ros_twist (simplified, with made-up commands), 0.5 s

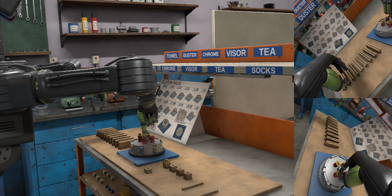R 503 -65 109, 0 -1 -100, 48 88 0, 0, tips 14 35 124, 17 55 126, 7 44 67, -10 40 59, -21 40 53. L 448 284 171, -2 -1 -100, -97 25 2, 21, tips 15 -29 125, 24 -65 126, 6 -64 125, -10 -41 66, -21 -39 59. Base. Camera -30 -1052 398, 48 87 -14, 87 -49 -5

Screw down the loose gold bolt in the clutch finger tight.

right_twist: {linear: {x: -0.001, y: -0.003, z: 0.000}, angular: {x: 0.01, y: -0.01, z: -1.40}}
right_gripper: {position: 0.000}
right_thumb: {thumb_x: 0.000, thumb_y: 0.000, thumb_z: 0.000}
right_index: {index_x: 0.000, index_y: 0.000, index_z: 0.000}
right_middle: {middle_x: 0.000, middle_y: 0.002, middle_z: -0.007}
right_ring: {ring_x: -0.002, ring_y: 0.003, ring_z: -0.004}
right_little: {little_x: -0.001, little_y: 0.003, little_z: -0.005}
left_twist: {linear: {x: 0.000, y: 0.000, z: 0.000}, angular: {x: 0.00, y: 0.00, z: 0.00}}
left_gripper: {position: 0.021}
left_thumb: {thumb_x: 0.000, thumb_y: 0.000, thumb_z: 0.000}
left_index: {index_x: 0.000, index_y: 0.000, index_z: 0.000}
left_middle: {middle_x: 0.000, middle_y: 0.000, middle_z: 0.000}
left_ring: {ring_x: 0.000, ring_y: 0.000, ring_z: 0.000}
left_little: {little_x: 0.000, little_y: 0.000, little_z: 0.000}
cmd_vel: {linear: {x: 0.000, y: 0.000}, angular: {z: 0.000}}
